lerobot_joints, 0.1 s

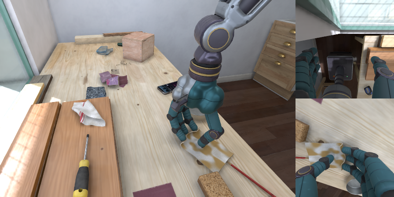R joints -50 -48 -127 120 -88 34 47, 51 -708 31, 0 -1 -100, 46 -89 1, 47, tips 0 -58 232, 37 2 227, 0 18 234, -37 1 227. L joints -35 52 -15 96 -10 42 123, 646 -92 237, 0 0 -100, 0 -100 0, 202, tips 0 120 232, 37 -117 234, 0 -117 234, -37 -117 234. Torso joints 172. Camera 317 -334 480, -22 -79 -58, -97 26 2
{"right_j1.pos": -50.0, "right_j2.pos": -47.8, "right_j3.pos": -126.7, "right_j4.pos": 119.9, "right_j5.pos": -88.2, "right_j6.pos": 34.3, "right_j7.pos": 47.4, "right_grip.pos": 23, "right_thumb_x.pos": 0.0, "right_thumb_y.pos": -57.7, "right_thumb_z.pos": 231.7, "right_index_x.pos": 36.8, "right_index_y.pos": 1.7, "right_index_z.pos": 226.9, "right_middle_x.pos": 0.0, "right_middle_y.pos": 17.6, "right_middle_z.pos": 234.0, "right_ring_x.pos": -36.8, "right_ring_y.pos": 1.3, "right_ring_z.pos": 226.8, "left_j1.pos": -34.7, "left_j2.pos": 51.7, "left_j3.pos": -14.6, "left_j4.pos": 96.4, "left_j5.pos": -10.1, "left_j6.pos": 41.8, "left_j7.pos": 122.6, "left_grip.pos": 100, "left_thumb_x.pos": 0.0, "left_thumb_y.pos": 119.6, "left_thumb_z.pos": 231.8, "left_index_x.pos": 36.8, "left_index_y.pos": -116.9, "left_index_z.pos": 234.5, "left_middle_x.pos": 0.0, "left_middle_y.pos": -116.9, "left_middle_z.pos": 234.5, "left_ring_x.pos": -36.8, "left_ring_y.pos": -116.9, "left_ring_z.pos": 234.5, "t1.pos": 172.4}

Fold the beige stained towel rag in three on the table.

{"right_j1.pos": -50.0, "right_j2.pos": -47.7, "right_j3.pos": -126.7, "right_j4.pos": 120.0, "right_j5.pos": -88.4, "right_j6.pos": 34.2, "right_j7.pos": 47.6, "right_grip.pos": 17, "right_thumb_x.pos": 0.0, "right_thumb_y.pos": -56.6, "right_thumb_z.pos": 231.6, "right_index_x.pos": 36.9, "right_index_y.pos": 1.5, "right_index_z.pos": 226.9, "right_middle_x.pos": 0.0, "right_middle_y.pos": 3.5, "right_middle_z.pos": 228.0, "right_ring_x.pos": -36.9, "right_ring_y.pos": 1.1, "right_ring_z.pos": 226.9, "left_j1.pos": -34.7, "left_j2.pos": 51.7, "left_j3.pos": -14.6, "left_j4.pos": 96.4, "left_j5.pos": -10.1, "left_j6.pos": 41.8, "left_j7.pos": 122.6, "left_grip.pos": 100, "left_thumb_x.pos": 0.0, "left_thumb_y.pos": 119.6, "left_thumb_z.pos": 231.8, "left_index_x.pos": 36.8, "left_index_y.pos": -116.9, "left_index_z.pos": 234.5, "left_middle_x.pos": 0.0, "left_middle_y.pos": -116.9, "left_middle_z.pos": 234.5, "left_ring_x.pos": -36.8, "left_ring_y.pos": -116.9, "left_ring_z.pos": 234.5, "t1.pos": 172.3}
